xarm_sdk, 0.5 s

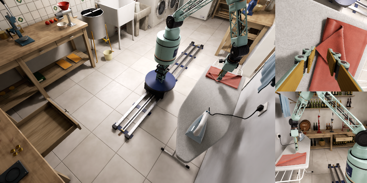R 701 -301 958, -4 25 -97, -13 96 25, 37. Base. Camera 631 -1543 1864, -37 53 -76, 81 59 2
arm.set_servo_cartesian([700.7, -301.5, 957.7, 165.5, -0.4, -172.1])
arm.set_gripper_position(179)
base.move(0.0, 0.0, 0.0)

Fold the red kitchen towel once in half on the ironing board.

arm.set_servo_cartesian([701.4, -303.5, 910.8, 166.2, 0.0, -171.9])
arm.set_gripper_position(116)
